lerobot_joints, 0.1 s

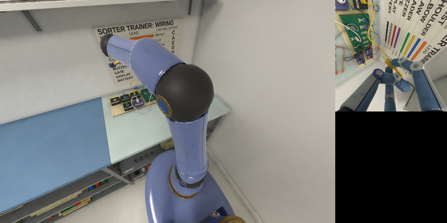R joints -29 7 -16 93 -49 46 70, 627 5 366, 73 -40 -56, 47 -30 83, 18, tips 0 28 102, 11 2 143, -11 1 144. Torso joints 454. Base. Camera 8 118 654, 58 -28 -77, -44 -90 0
{"j1.pos": -29.3, "j2.pos": 6.6, "j3.pos": -15.7, "j4.pos": 93.2, "j5.pos": -49.0, "j6.pos": 45.5, "j7.pos": 69.6, "grip.pos": 13, "thumb_x.pos": 0.0, "thumb_y.pos": 27.9, "thumb_z.pos": 102.0, "index_x.pos": 11.3, "index_y.pos": 2.1, "index_z.pos": 143.2, "middle_x.pos": -11.4, "middle_y.pos": 0.6, "middle_z.pos": 143.9, "t1.pos": 454.1, "forward.pos": 0.0, "left.pos": 0.0, "turn_left.pos": 0.0}

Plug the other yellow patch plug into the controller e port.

{"j1.pos": -25.0, "j2.pos": 9.7, "j3.pos": -17.3, "j4.pos": 90.9, "j5.pos": -45.4, "j6.pos": 40.5, "j7.pos": 64.8, "grip.pos": 2, "thumb_x.pos": 0.0, "thumb_y.pos": 28.0, "thumb_z.pos": 101.8, "index_x.pos": -1.5, "index_y.pos": 0.0, "index_z.pos": 136.8, "middle_x.pos": 2.1, "middle_y.pos": -0.1, "middle_z.pos": 137.5, "t1.pos": 454.1, "forward.pos": 0.1, "left.pos": 0.1, "turn_left.pos": 0.0}
